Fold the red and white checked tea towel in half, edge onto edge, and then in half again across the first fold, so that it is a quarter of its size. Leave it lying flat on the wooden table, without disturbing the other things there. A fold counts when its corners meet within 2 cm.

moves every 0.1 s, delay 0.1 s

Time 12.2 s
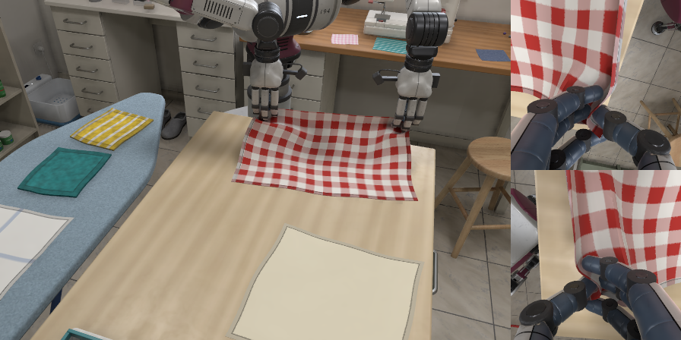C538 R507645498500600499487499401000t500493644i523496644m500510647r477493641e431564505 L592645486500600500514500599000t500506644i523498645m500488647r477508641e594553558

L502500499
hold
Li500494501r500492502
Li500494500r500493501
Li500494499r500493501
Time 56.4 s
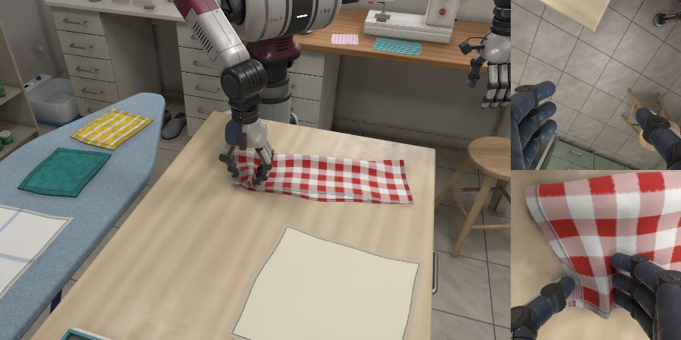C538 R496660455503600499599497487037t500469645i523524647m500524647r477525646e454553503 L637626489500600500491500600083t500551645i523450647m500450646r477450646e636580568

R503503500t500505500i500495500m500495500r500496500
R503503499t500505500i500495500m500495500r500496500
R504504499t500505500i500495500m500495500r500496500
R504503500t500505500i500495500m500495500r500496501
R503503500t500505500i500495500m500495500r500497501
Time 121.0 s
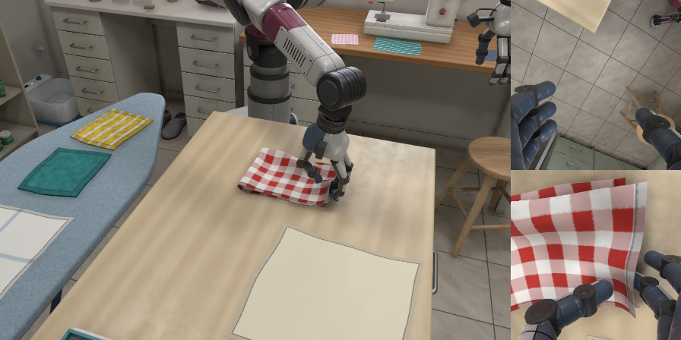C538 R533656442487599505592514464016t500507633i523557646m500542650r477557647e497575501 L637611489500600500491500600083t500551645i523450647m500450646r477450646e613554565

Rm500511498
Rm500510498
Rm500509498
hold
hold
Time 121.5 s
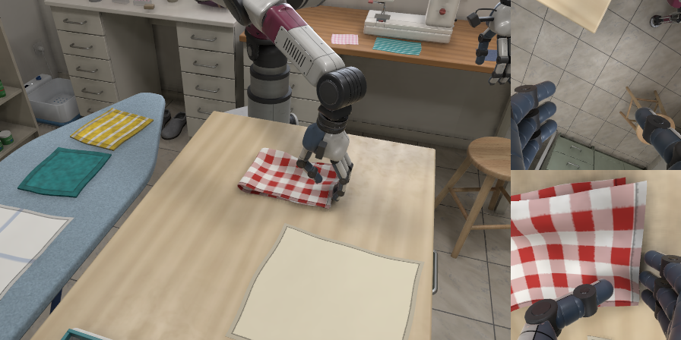C538 R533656442487599505592514464031t500507633i523557646m500556647r477557647e497575501 L637611489500600500491500600083t500551645i523450647m500450646r477450646e613554565

hold
hold
hold
R501490499t500464512i500485500m500485500r500485500
R502478499t500447512i500492500m500492500r500492500
R501470500499499498500t500452509
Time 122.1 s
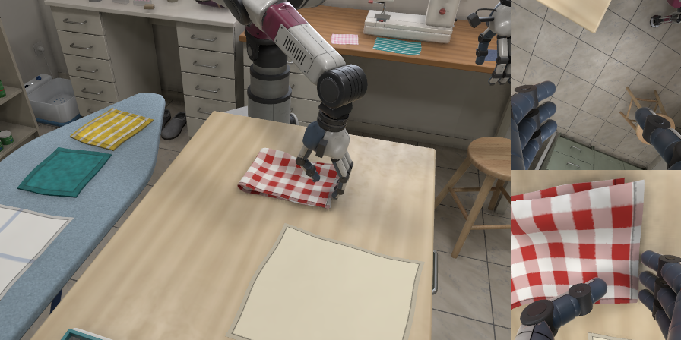C538 R534652442487599504592514464047t500484643i523548647m500548647r477548647e497572502 L637611489500600500491500600083t500551645i523450647m500450646r477450646e613554565

R497467502499499496500t500467502
R489463506499499495500t500482500
R481461512499498495500
R473464518499498495500
R468470521499498496500
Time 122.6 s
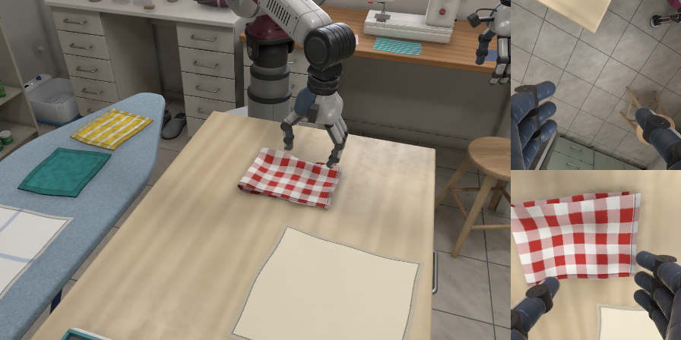C538 R527633446495600501594505466080t500451645i523549646m500549647r477549647e482550504 L637611489500600500491500600083t500551645i523450647m500450646r477450646e613555565

R468476520500499497500
R472480518500499497500
R478484514
R483488511500500499500
R490494506
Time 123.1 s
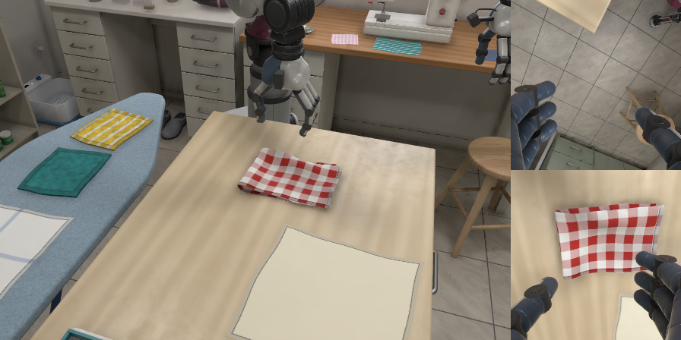C538 R514623455500600500595500468081t500450645i523549646m500549647r477549647e464536510 L637611489500600500491500600083t500551645i523450647m500450646r477450646e613555565

hold
R500500500501500500500
hold
hold
R509504503500502500500
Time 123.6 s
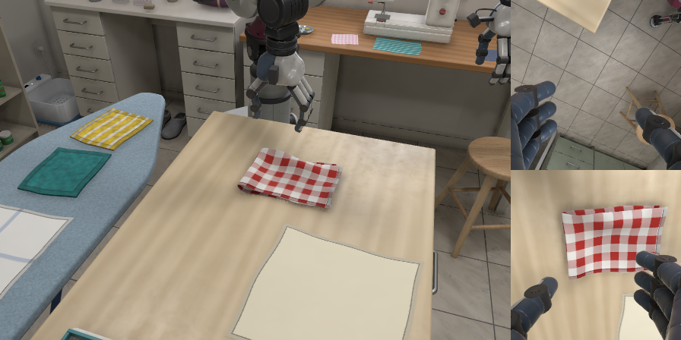C538 R513623456500600500595500468081t500450645i523549646m500549647r477549647e463536511 L637611489500600500491500600083t500551645i523450647m500450646r477450646e613554565

R521508506500504500500
R532512508500506500500
R537515510500507500500
R539516511500508500500
R540517511500508500500
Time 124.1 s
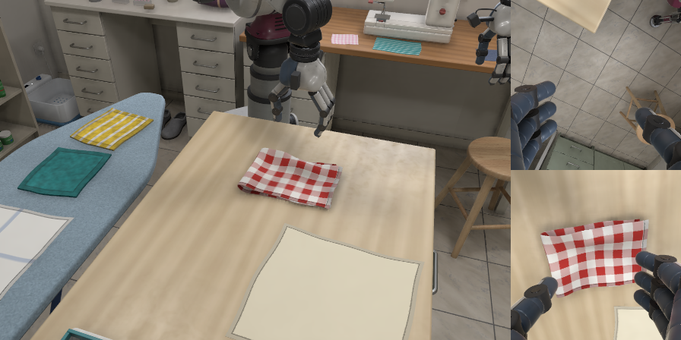C538 R528629460500600500591500458081t500450645i523549646m500549647r477549647e476538510 L637611489500600500491500600083t500551645i523450647m500450646r477450646e613554565

R540518511500508500500
R539520511500507500500e537510505
R535523511500507499500e540509508
R531527509499506499500e539511509
R521529506e531514505
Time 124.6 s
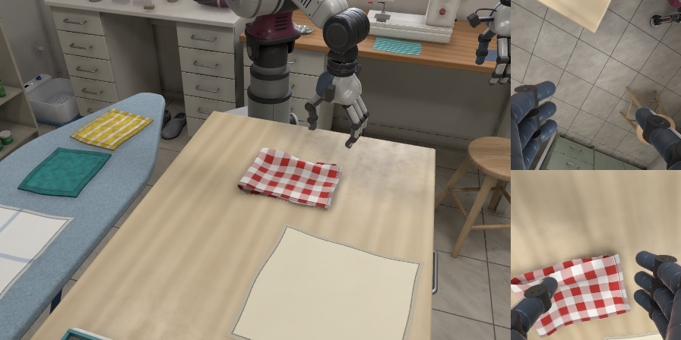C538 R548641465500600500584500446081t500450645i523549646m500549647r477549647e496544512 L637611489500600500491500600083t500551645i523450647m500450646r477450646e613554565

R511530504500502500500e519516500
R504525502e510512499
R501519500
R500510501
hold
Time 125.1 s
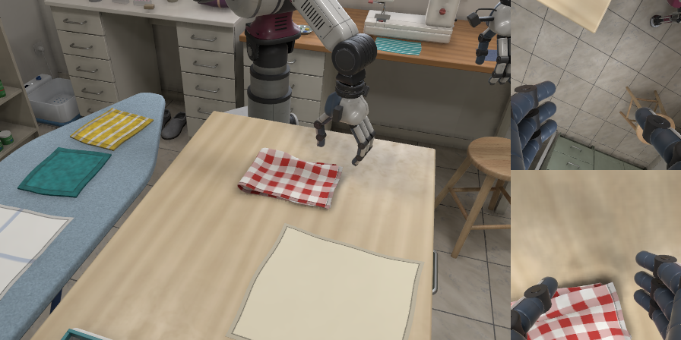C538 R551652466500600501583501445081t500450645i523549646m500549647r477549647e502550512 L637611489500600500491500600083t500551645i523450647m500450646r477450646e613554565

hold
R500500500
hold
R500495501
R500484502
R499472505499499499500
R498463508499497499500
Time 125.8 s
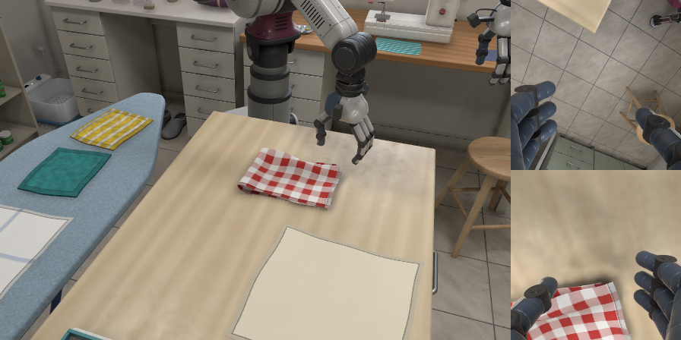C538 R551648467500600500583500445081t500450645i523549646m500549647r477549647e501546514 L637611489500600500491500600083t500551645i523450647m500450646r477450646e613554565

R494460512500495500500
R490460515501494501500
R488464516501493500500
R488468515500492500500
R489474513500493501500
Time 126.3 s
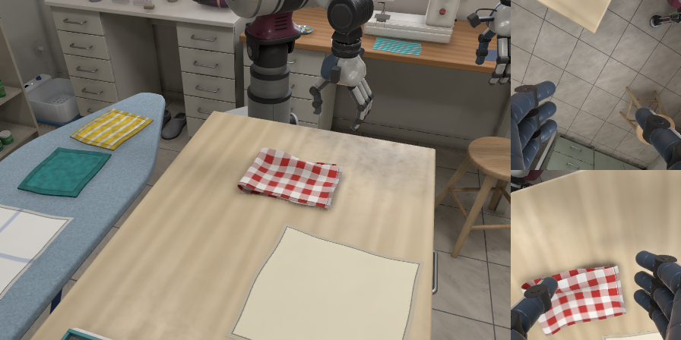C538 R546628474501600499589499453081t500450645i523549646m500549647r477549647e492531521 L637611489500600500491500600083t500551645i523450647m500450646r477450646e613555565

R491479510501494501500
R495487507501496500500
R497494503
hold
R500500500
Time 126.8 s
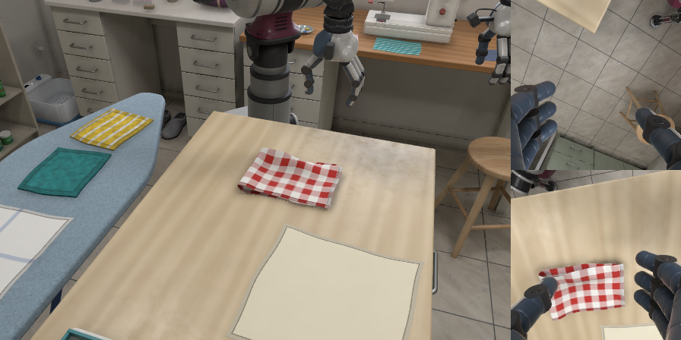C538 R543620478501600500592499460081t500450645i523549646m500549647r477549647e488526523 L637611489500600500491500600083t500551645i523450647m500450646r477450646e613554565

hold
hold
hold
hold
hold
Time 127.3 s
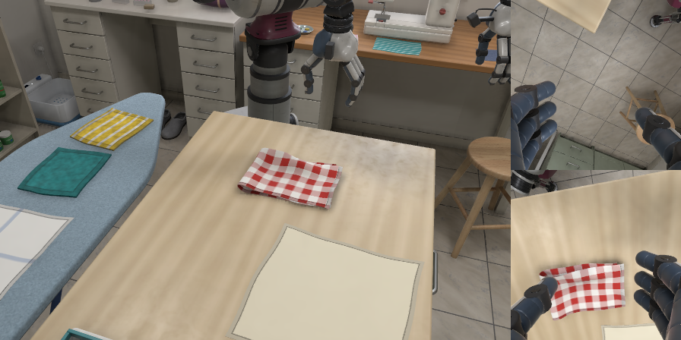C538 R543620478501600500592499460081t500450645i523549646m500549647r477549647e488526523 L637611489500600500491500600083t500551645i523450647m500450646r477450646e613554565

hold
hold
hold
hold
hold
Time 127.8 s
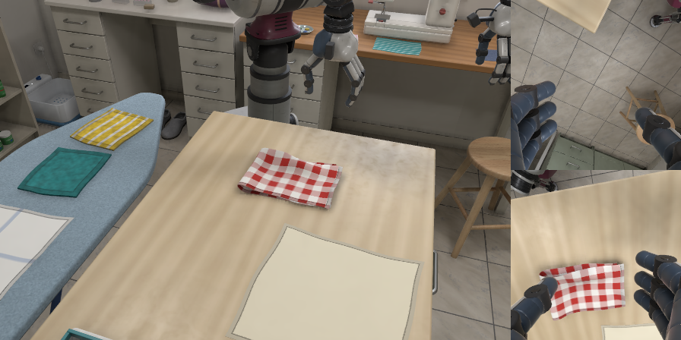C538 R543620478501600500592499460081t500450645i523549646m500549647r477549647e488527523 L637611489500600500491500600083t500551645i523450647m500450646r477450646e613554565

done
